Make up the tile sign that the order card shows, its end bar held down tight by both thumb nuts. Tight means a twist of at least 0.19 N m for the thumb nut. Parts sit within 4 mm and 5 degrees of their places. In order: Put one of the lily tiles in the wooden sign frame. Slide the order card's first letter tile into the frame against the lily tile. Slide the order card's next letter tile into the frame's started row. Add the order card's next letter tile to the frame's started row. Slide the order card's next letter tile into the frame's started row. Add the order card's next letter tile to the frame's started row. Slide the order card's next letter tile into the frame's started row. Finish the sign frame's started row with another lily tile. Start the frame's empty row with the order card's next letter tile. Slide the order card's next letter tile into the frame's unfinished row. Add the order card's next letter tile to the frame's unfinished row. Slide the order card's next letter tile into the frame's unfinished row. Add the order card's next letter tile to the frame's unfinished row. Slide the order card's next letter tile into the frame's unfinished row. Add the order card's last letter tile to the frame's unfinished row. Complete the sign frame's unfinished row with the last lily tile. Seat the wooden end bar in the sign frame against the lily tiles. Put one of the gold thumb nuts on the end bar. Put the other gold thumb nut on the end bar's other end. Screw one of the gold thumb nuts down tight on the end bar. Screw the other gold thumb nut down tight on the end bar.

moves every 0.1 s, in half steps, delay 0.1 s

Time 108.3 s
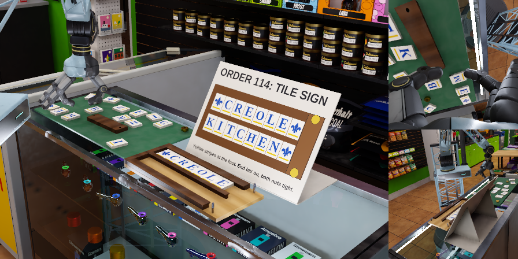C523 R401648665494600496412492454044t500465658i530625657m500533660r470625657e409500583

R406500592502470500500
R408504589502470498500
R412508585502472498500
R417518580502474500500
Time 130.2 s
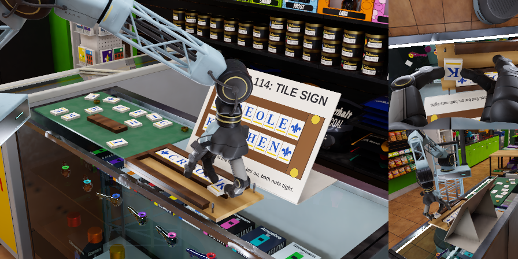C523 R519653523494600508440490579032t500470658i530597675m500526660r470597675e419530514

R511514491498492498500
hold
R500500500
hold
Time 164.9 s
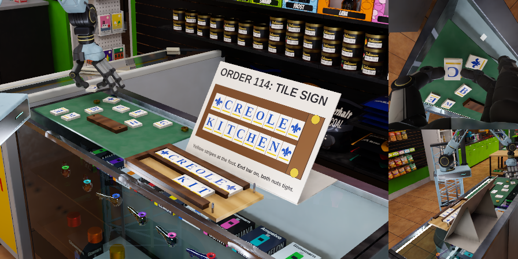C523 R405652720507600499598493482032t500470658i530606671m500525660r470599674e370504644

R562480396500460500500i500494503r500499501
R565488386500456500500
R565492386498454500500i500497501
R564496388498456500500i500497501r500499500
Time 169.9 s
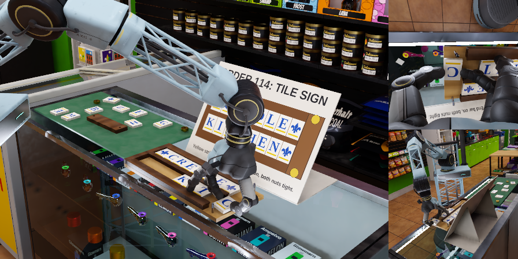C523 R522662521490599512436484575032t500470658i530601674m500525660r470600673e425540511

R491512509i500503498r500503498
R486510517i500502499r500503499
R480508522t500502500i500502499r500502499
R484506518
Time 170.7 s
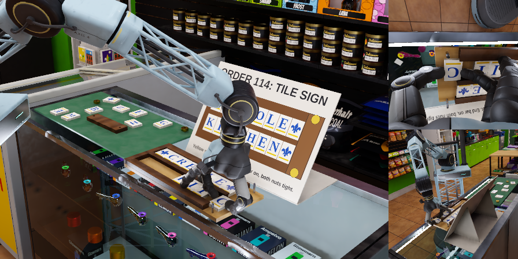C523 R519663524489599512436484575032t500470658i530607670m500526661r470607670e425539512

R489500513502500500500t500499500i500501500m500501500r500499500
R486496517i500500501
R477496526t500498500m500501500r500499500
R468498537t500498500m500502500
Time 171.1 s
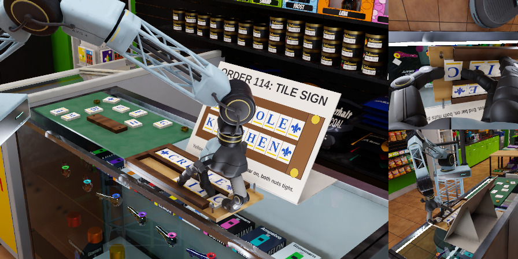C523 R516663528489599513436483575034t500469658i530607670m500526661r470606670e423537512

R459498546t500496500m500504500
R456498550t500494501i500506496m500506500r500506496
R463500540t500495501i500512492r500512492
R475500529t500496501i500513490r500513491
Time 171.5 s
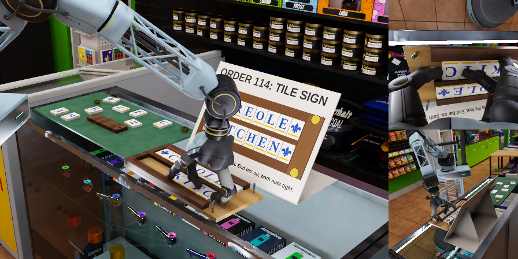C523 R509663536490599513436483575043t500465658i530609669m500531661r470609668e420532514

R486502515502500502500t500498500i500511491r500511492
Ri500505496r500507494
hold
R500500500t500501500i500505496r500502498
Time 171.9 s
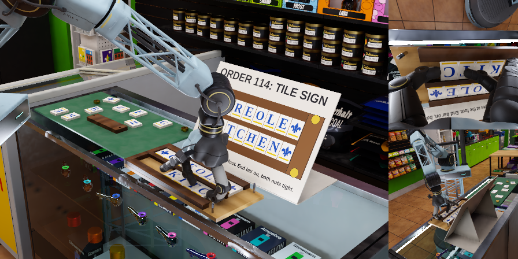C523 R507663539489598513436483575048t500462658i530620661m500533661r470622659e419529515

Ri500503497
R500492500t500502500i500502498r500501499
R500480500i500503497
R495464506500502500500t500503500
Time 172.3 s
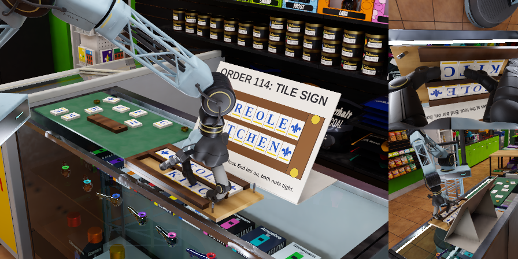C523 R507662539489598514436482575047t500462658i530622660m500533661r470624657e419529515

R489454513498504500500
R475452529498510498500t500502500
R461456548499520494500
R441464566497530494500
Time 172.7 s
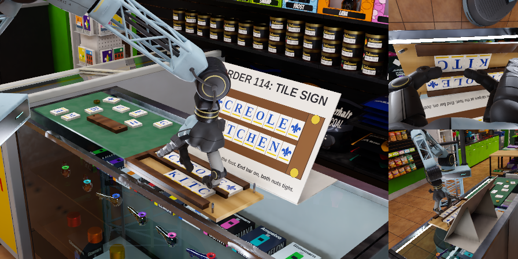C523 R503653543491599513439484578045t500464658i530622659m500533661r470624657e415523518

R426472585497538492500
R417484602495544489500
R408492609493548489500
R410498607493548491500
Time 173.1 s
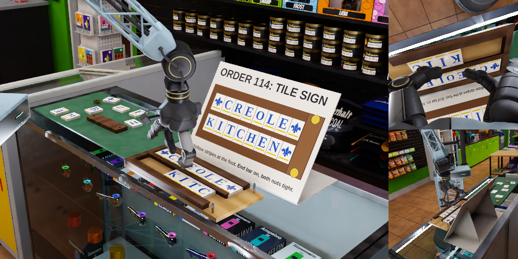C523 R489649560501599511463490592045t500465658i530622659m500533661r470624657e404507530

R419498596493544491500
R428500585495540493500
R433498579494536495500e464466575
R438498576492534495500e470476557
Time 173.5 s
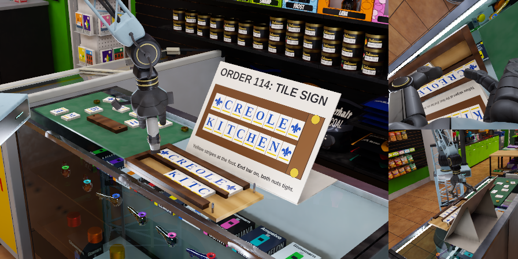C523 R472648582510599504495497600045t500465658i530622659m500533661r470624657e392492555

R440500572492532495500e475480548
R442500570492532495500e481484544
R444500568494532497500e486488541
R446500569494532497500e490494537
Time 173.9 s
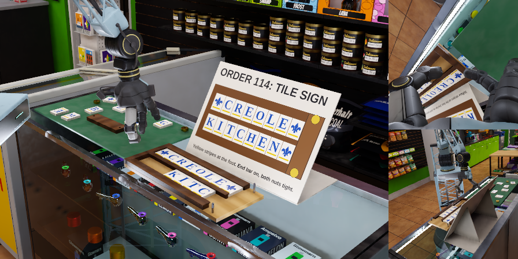C523 R461648594513599497515501599045t500465658i530622659m500533661r470624657e388489562

R447500567492532499500e492494541
R447498567492530499500e491496549
R446500569492532499500e492496553
R446500569492532497500e496498554
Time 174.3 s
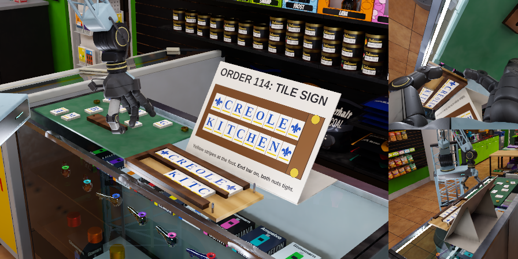C523 R450648608513599489537506593045t500465658i530622659m500533661r470624657e386488572

R444500572492534499500
R437500578492536499500
R435500581492536501500
R435500583490538501500
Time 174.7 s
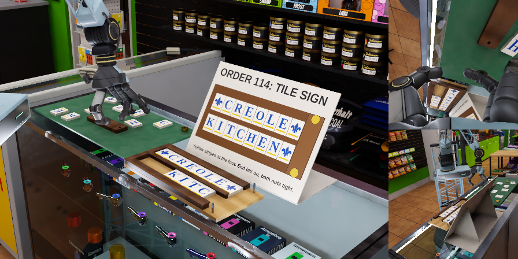C523 R438648623511597480559510580045t500465658i530622659m500533661r470624657e386488583

R435502583490538503500
R444512572492534503500
R456522556494528501500
R472524533496518502500
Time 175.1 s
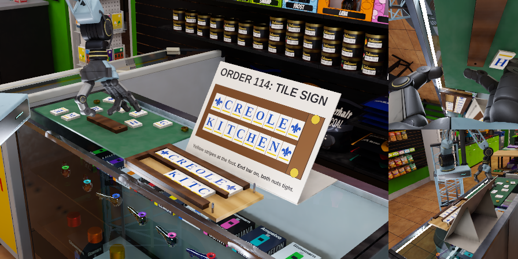C523 R426650638504596472577516563045t500465658i530622659m500533661r470624657e389491594

R484522520498510502500
R493512509
hold
R500500500502500500500
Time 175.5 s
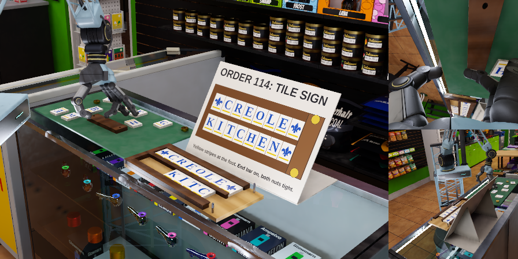C523 R423653642501595470580517557045t500465658i530622659m500533661r470624657e394494600

hold
hold
hold
R500512498
R500526496
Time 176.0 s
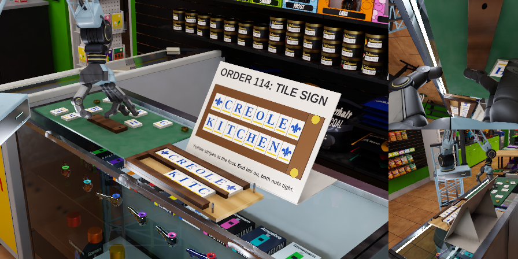C523 R423653642501596471581517557045t500465658i530622659m500533661r470624657e394494600

R500530498
R502522496
R510510485
R519502474
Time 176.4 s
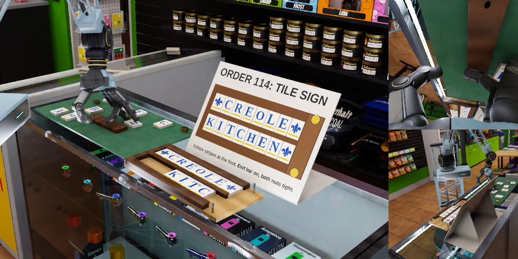C523 R423658642501596470580517557045t500465658i530622659m500533661r470624657e397496602

R523500470i500502498
R521500472i500503497
R519500474
R519498474
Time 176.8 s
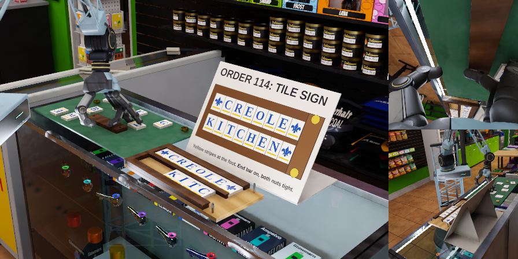C523 R427659637501596471580517557045t500465658i530622659m500533661r470624657e398496599

R514500483
Ri500505495
R500500500i500503498
hold
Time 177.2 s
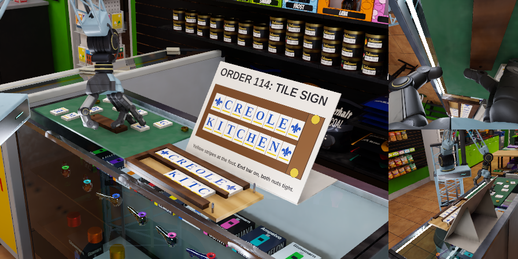C523 R430659633501596471580517557045t500465658i530622659m500533661r470624657e398496598

Ri500502498
Ri500501499
R502500502
R513500507504504498500
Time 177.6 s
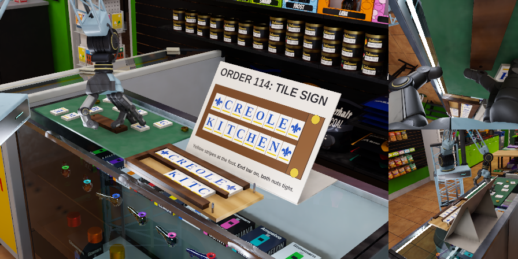C523 R430659633501596471580517557045t500465658i530625657m500533661r470624657e398496598

R529498515510506497500
R550498525518502498500
R567498533525498497500
R582498541530496497500e531512457
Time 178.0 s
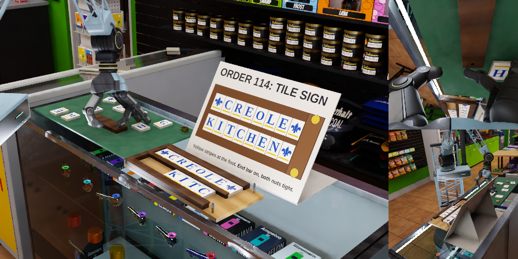C523 R435659636501597477582512556044t500465658i530625657m500533661r470624657e399496596

R588498546533496495500e537516452
R578498539529496495500
R561498531525496497500
R538500520516498498500
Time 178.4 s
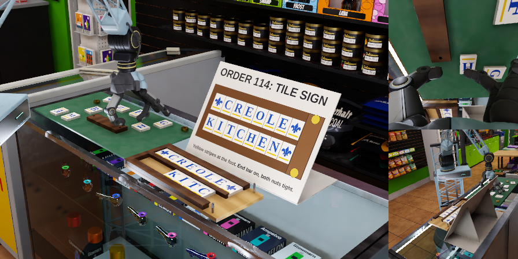C523 R453658646505600498580498560044t500465658i530625657m500533661r470624657e407500586

R521500512
R509500507504500498500
hold
R500500498
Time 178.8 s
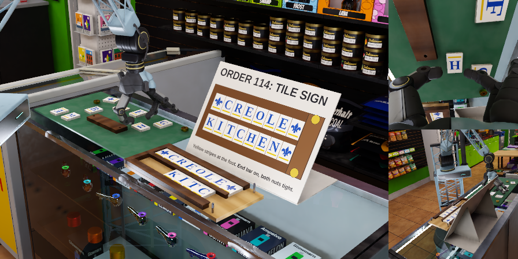C523 R457658648505600503580494560044t500465658i530625657m500533661r470624657e409501585

hold
hold
hold
hold
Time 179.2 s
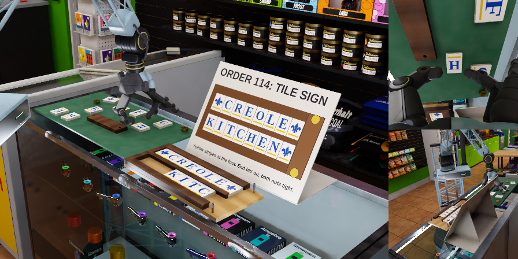C523 R457658648505600504580493560044t500465658i530625657m500533661r470624657e409501585

R500504504500494502500
R499512510498488502500
R499522510498488502500
R499526508500492502500
R500524504500496500500
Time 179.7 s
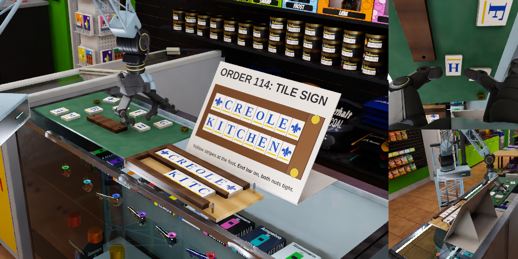C523 R457660650504600503576495565044t500465658i530625657m500533661r470624657e412503586

R500518500
R498510500
hold
R500500498
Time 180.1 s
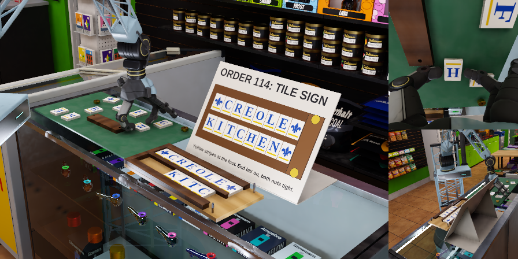C523 R457664650504600503575495566044t500465658i530625657m500533661r470624657e414505587

R500500500t500504500m500498500
Rt500507500m500494500
hold
Rt500505500m500494500
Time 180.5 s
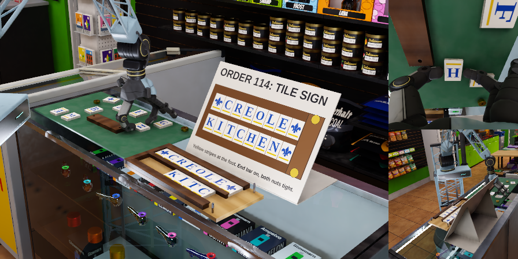C523 R457664650504600503575495566040t500468658i530625657m500531661r470624657e414505587

Rt500503500m500494500
Rt500499499i500499501m500497498r500499501
Rt500500499i500493506m500496498r500495504
Rr500493506
Rt500502499i500492506m500497499r500493506
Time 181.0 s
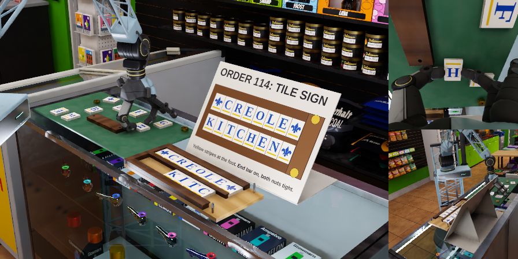C523 R457664650504600503575495566033t500470658i530623658m500526660r470623658e414505587

Ri500493505r500493505
Ri500493505r500492506
Ri500493505r500492505
R500492500t500503499i500493505m500495499r500493505
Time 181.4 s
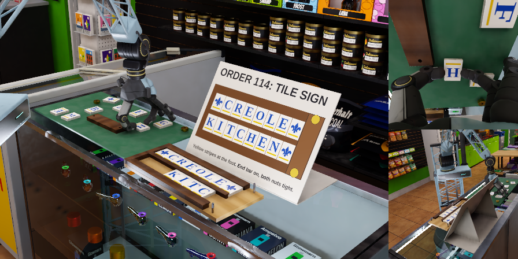C523 R457664650504600503575495566032t500470658i530614666m500526660r470614665e414505587

R500478500i500493505r500492505
R503464494500496500500t500504499i500493504r500492505
R506454485500492500500m500494498r500493504
R516452465500484500500r500494503
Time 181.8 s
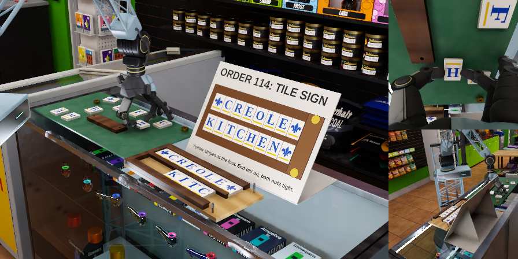C523 R457660650504600503574495567032t500471658i530605671m500526660r470605671e412503586

R528454447502472500500i500496502r500495502
R536464427502462502500
R543476418502454502500i500496502e506504410
R543484414500450500500e510512409
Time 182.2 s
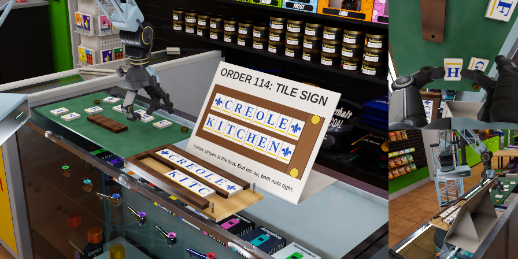C523 R462651640504600505561494579032t500471658i530600674m500526661r470598675e408500574

R546488410500448500500
R546492406502446500500
R551496403502444500500
R553498397502438500500
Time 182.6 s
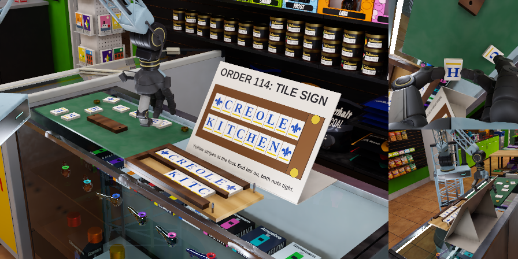C523 R472649620502600507524493597032t500471658i530598675m500526661r470597675e410504550

R556500391500434500500
R559500384500432500500
R561502380500432500500e512558393
R564502376502436500500
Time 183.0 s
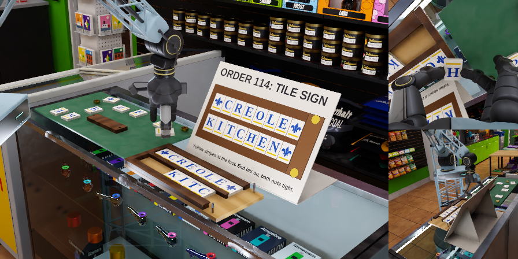C523 R482648600499600508484492598032t500471658i530598675m500526661r470598675e412510534

R566502374502440502500
R566500374500450502500
R566500374500462500500
R566500374500476500500e500550442
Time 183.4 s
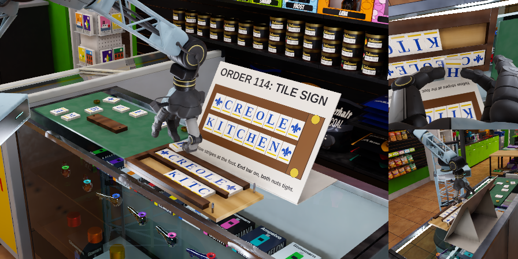C523 R495648575495600508445491583031t500471658i530598675m500526661r470598675e413523515

R566500372498486500500e503548450
R566502374498494500500e505546458
R563500378498498498500e508542467
R558506388i500499500e511542473
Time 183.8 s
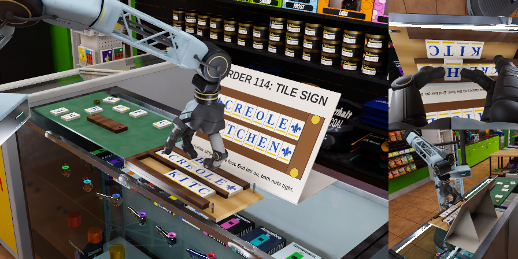C523 R508648549493600508435490575031t500471658i530598675m500526661r470598675e414534503

R553512399e514542479
R543524418e518542484
R533530437
R522528462
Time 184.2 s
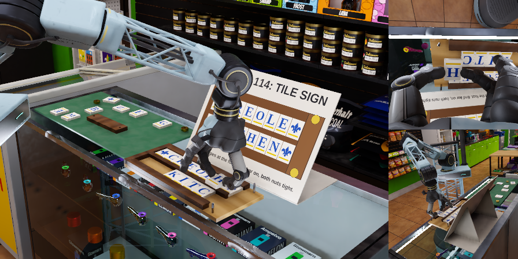C523 R518651527494600508435490575031t500471658i530597675m500526661r470598675e416543498

R514522479
R505514490
hold
R500500500
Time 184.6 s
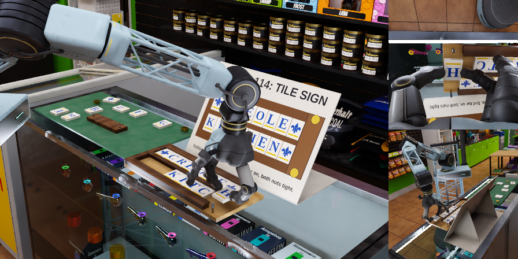C523 R521656521494600507435491575031t500471658i530597675m500526661r470598675e418548497

hold
hold
hold
hold
R500520498506500505500
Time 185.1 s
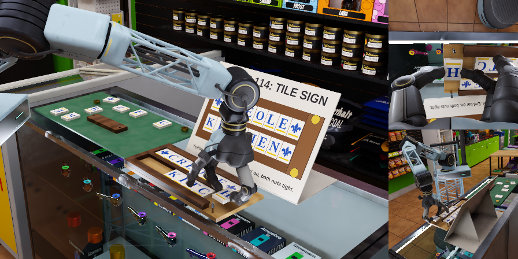C523 R521656521494600507435491575031t500471658i530597675m500526661r470598675e418547497

R502538496511500509500i500502500m500495498r500501500
R503546494509502509500t500503499i500503499r500503499
R500532500i500504498r500504498
R495516506500500500500i500503498m500496498r500503498
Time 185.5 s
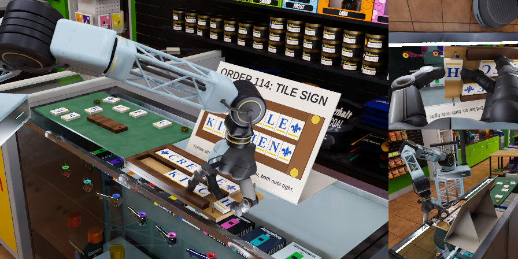C523 R522662520490599512436484575032t500471658i530601674m500526661r470601673e421554495

R491512509i500503498r500503499
R486510517i500502499r500502499
R480508522i500502499r500501499
R484506518r500501500
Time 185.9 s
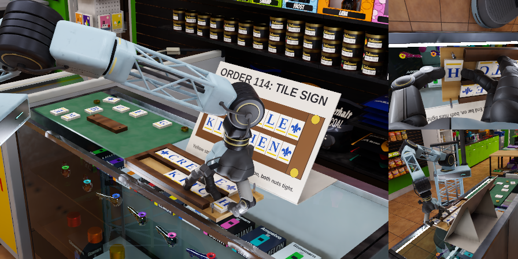C523 R520663523489599513436483575032t500471657i530606671m500526661r470606671e421554495

hold
hold
Rt500502500i500501500r500500499
Rr500502499
R498504504t500501500m500497499r500501499
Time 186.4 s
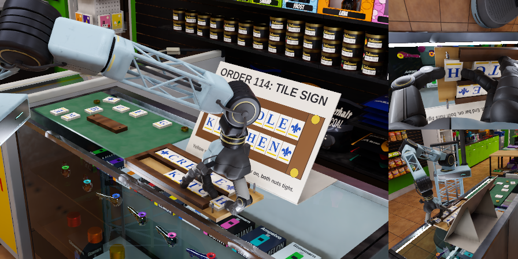C523 R519663524489599513436483575032t500471657i530608670m500526661r470608670e420553495

R495502506500500500500t500501500i500500499m500499500r500499501
R491498509t500499500i500498501m500501500
R489496513502500502500i500499500
R482496522t500498500i500499501m500502500e492494495
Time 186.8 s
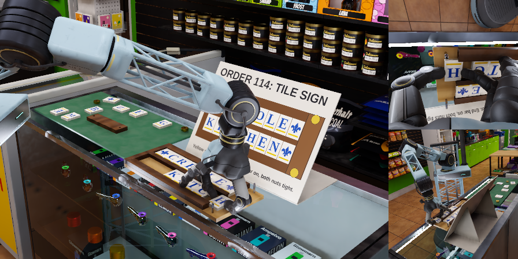C523 R518663525489599513436483575032t500471657i530608669m500527661r470609669e420552495

R474498533t500498500m500502500
R463498542t500495500i500501500m500506500r500501499
R456498550t500494501i500509494r500508494
R459500546t500495501i500513491r500512491
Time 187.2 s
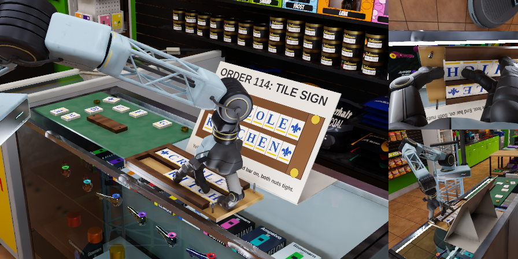C523 R513663531489598513436483575038t500468657i530608670m500529661r470608670e418549495

R468500535i500512491m500501499r500512490
R482502520t500498500i500509493r500509493
R493502511r500506495
R498502504t500500501i500504497
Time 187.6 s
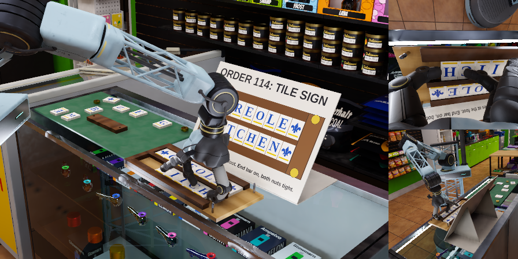C523 R507663538489599513436483575046t500463658i530621661m500533660r470621660e415545496

Rt500501500
Rt500502500r500502498
R500500502i500501499
R500486502t500503500
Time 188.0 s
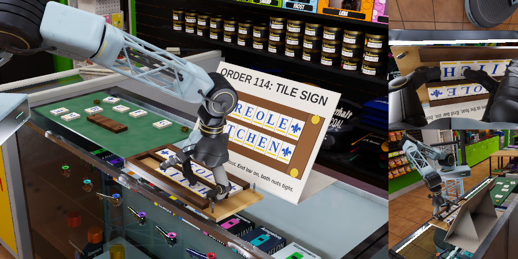C523 R507663538489598513436483575047t500462658i530623658m500533660r470622660e415545496

R498472502
R493458507500502500500t500503500
R484454518500508500500
R468454537500518500500e471454511
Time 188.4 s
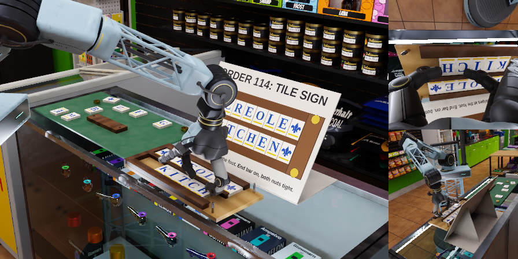C523 R506657540489598514437483576045t500465658i530623658m500533660r470622659e414542497

R452458551498530500500e462442516
R436468570498540500500
R425478584498548500500
R415490595500556500500
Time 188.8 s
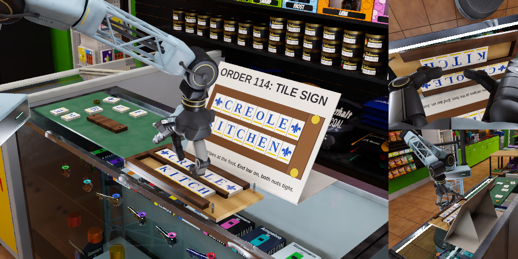C523 R496649551493599514455484588044t500465658i530623658m500533660r470622659e407530500

R409496601500562500500
R406498603500564500500
R406498607498562500500
R406498607498562500500
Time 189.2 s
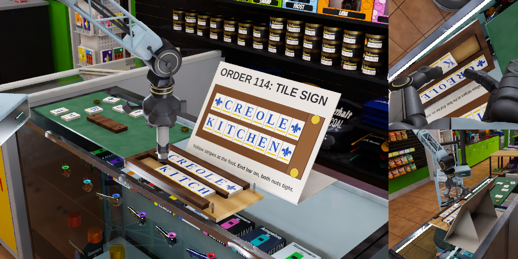C523 R478649572500599515497485599044t500465658i530623658m500533660r470622659e399512515

R406500605500562500500
R411500599500560500500
R415498593500556502500
R424498586500550502500
